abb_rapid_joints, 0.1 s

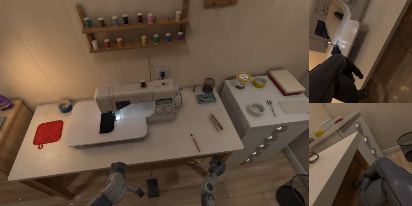R joints 8 19 2 70 -65 -37 147, 641 -404 660, 93 -9 -36, -10 -100 0, 0, tips 21 44 80, 17 48 125, 6 44 74, -10 40 66, -22 39 60. L joints 33 80 -60 101 48 -105 24, 525 172 889, 4 35 -94, -95 29 7, 12, tips 15 -28 125, 15 -66 126, 6 -44 74, -10 -40 66, -22 -39 60. Torso joints 381. Base. Camera 247 0 1749, 64 -5 -77, -12 -99 -4
T_ROB_R: MoveAbsJ [8.1,18.8,1.9,69.5,-64.9,-37.1,147.3], vmax, fine, tool0;
T_ROB_R: g_MoveTo 0.0;
T_ROB_R: Set_thumb [21.2,43.8,80.3];
T_ROB_R: Set_index [17.1,48.0,124.6];
T_ROB_R: Set_middle [6.2,43.7,74.4];
T_ROB_R: Set_ring [-10.2,40.4,65.9];
T_ROB_R: Set_little [-22.0,38.7,59.8];
T_ROB_L: MoveAbsJ [33.4,80.5,-60.1,101.1,48.1,-104.7,24.4], vmax, fine, tool0;
T_ROB_L: g_MoveTo 12.3;
T_ROB_L: Set_thumb [15.5,-27.7,124.7];
T_ROB_L: Set_index [15.4,-66.2,125.9];
T_ROB_L: Set_middle [6.4,-43.7,74.1];
T_ROB_L: Set_ring [-10.0,-40.0,66.0];
T_ROB_L: Set_little [-21.6,-39.1,59.9];
Set_torso [380.5];
Set_base [0.0,0.0,0.0];

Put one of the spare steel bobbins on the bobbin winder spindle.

T_ROB_R: MoveAbsJ [8.1,19.4,1.9,68.5,-65.3,-37.0,147.7], vmax, fine, tool0;
T_ROB_R: Set_thumb [21.2,43.9,79.9];
T_ROB_R: Set_index [16.7,49.0,124.9];
T_ROB_R: Set_middle [6.2,43.7,74.3];
T_ROB_R: Set_ring [-10.2,40.4,65.8];
T_ROB_R: Set_little [-21.9,38.8,59.7];
T_ROB_L: MoveAbsJ [33.4,80.5,-60.2,101.0,48.1,-104.6,24.3], vmax, fine, tool0;
T_ROB_L: g_MoveTo 12.5;
T_ROB_L: Set_thumb [15.6,-28.3,124.6];
T_ROB_L: Set_index [15.3,-66.0,125.9];
T_ROB_L: Set_middle [6.4,-43.8,73.6];
T_ROB_L: Set_ring [-10.0,-39.7,65.8];
T_ROB_L: Set_little [-21.5,-39.1,60.0];
